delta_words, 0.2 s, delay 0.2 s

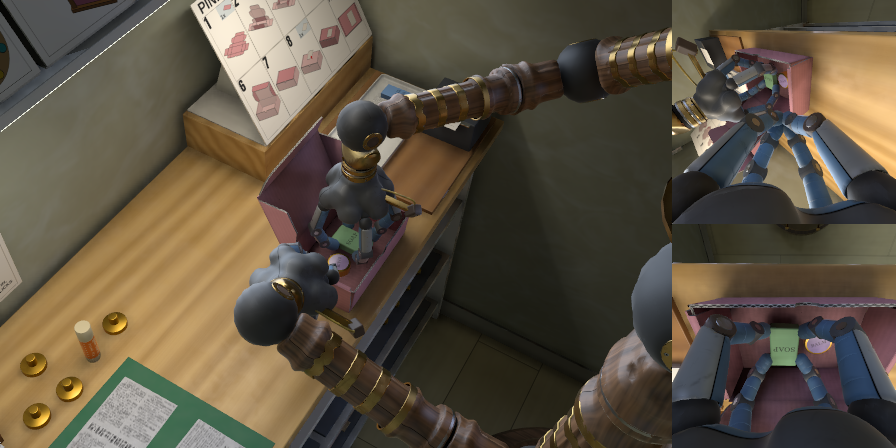R 73 1151 931, 0 100 0, -97 0 -25, 55, tips 0 -38 177, 37 2 177, 2 37 177, -37 -2 177. L -4 1048 770, 19 67 72, 32 64 -69, 0, tips 0 7 179, 9 -2 181, 0 -11 179, -10 -2 180. Base. Camera 1983, 3 77 64, 100 -4 0

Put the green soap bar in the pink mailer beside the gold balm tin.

R left 1 down 11 away 1 tipaway 0 close 15t500507497i489489495m489490496r509511497 L right 0t500475483i463502472m500534474r536501473 B500500500
